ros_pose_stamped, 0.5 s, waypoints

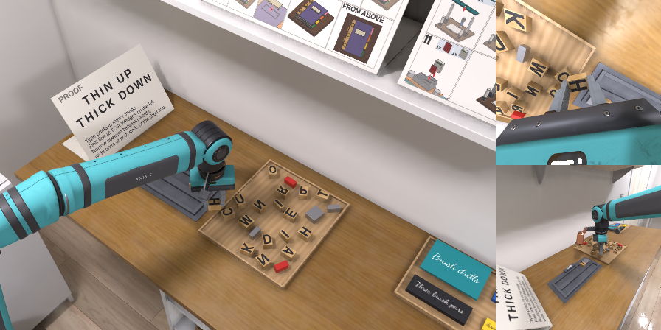R 662 -220 78, 0 0 -100, -59 81 0, 33. Base. Camera 13 -717 1137, 57 34 -75, 52 -85 1
pose: {position: {x: 0.6624, y: -0.2204, z: 0.0783}, orientation: {x: 0.308, y: -0.951, z: 0.001, w: 0.003}}
gripper: {position: 0.0332}
base: {forward: 0.0000, left: 0.0000, turn_left: 0.000}

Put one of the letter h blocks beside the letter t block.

pose: {position: {x: 0.6998, y: -0.1401, z: 0.0789}, orientation: {x: 0.582, y: -0.813, z: -0.002, w: 0.002}}
gripper: {position: 0.0284}
